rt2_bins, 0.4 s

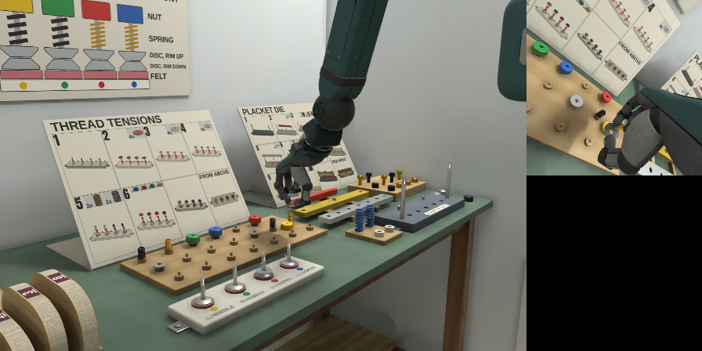R 647 -121 79, -1 -6 -100, 99 -14 0, 10, tips 17 28 107, 18 63 108, 7 43 68. Camera -17 574 341, 72 -66 -20, -68 -74 0

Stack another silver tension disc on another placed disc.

0 101 161 133 136 129 130 235 128 128 128 128 128 128 128 128 128
